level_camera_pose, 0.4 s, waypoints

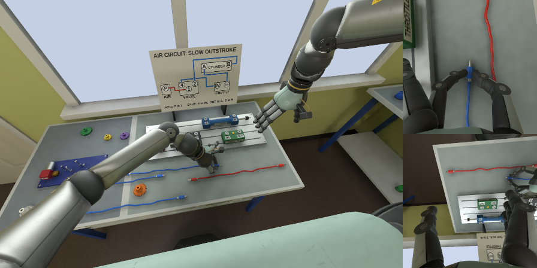R 276 430 394, 0 100 0, -98 0 -18, 126, tips 0 -75 145, 23 74 147, 0 74 147, -23 74 147. L 64 679 353, 50 86 10, 1 11 -99, 6, tips 0 12 145, 23 -104 128, 0 -11 147, -23 -103 128. Base. Camera 700, 0 79 62, 100 0 0
R569607348500600500402500482126t500500500i500500500m500500500r500500500 L516670338550586510501511401006t500500500i500500500m500500500r500500500 B500500500

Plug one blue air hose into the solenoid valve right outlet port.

R569607349 L516668338550586510501511401000t500492498m500512495
